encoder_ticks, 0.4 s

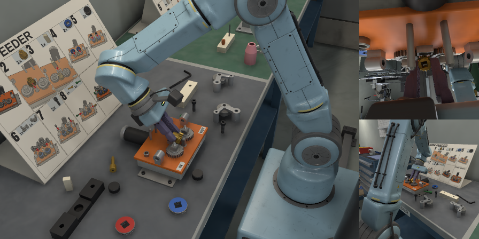R joints -10 21 19 104 -27 111 -18, 368 188 71, -62 -4 -79, 14 -99 -6, 17. Torso joints 355. Camera 63 773 698, 33 -68 -66, -91 -41 -3
1931,2292,2259,3226,1746,3306,1842,17,355

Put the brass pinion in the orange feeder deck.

1909,2185,2244,3275,1790,3150,1950,0,355
